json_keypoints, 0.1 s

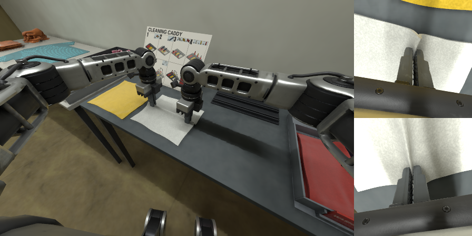R 470 13 852, 1 1 -100, 90 -44 0, 4. L 556 190 852, 0 0 -100, 90 -44 0, 4. Base. Head 8 46. Camera 120 11 1221, 69 10 -72, 14 -99 0
{"right": {"points": [469.4, 12.1, 972.1, 459.2, 18.3, 852.1, 480.9, 7.6, 852.1]}, "left": {"points": [556.1, 190.2, 971.7, 566.5, 184.7, 851.7, 544.9, 195.3, 851.8]}, "base": [0.0, 0.0, 0.000], "head": [0.139, 0.802]}

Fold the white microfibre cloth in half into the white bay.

{"right": {"points": [468.6, 12.1, 997.1, 460.1, 17.2, 877.1, 478.0, 8.4, 877.1]}, "left": {"points": [557.1, 189.3, 995.7, 565.8, 184.8, 875.7, 547.8, 193.6, 875.7]}}
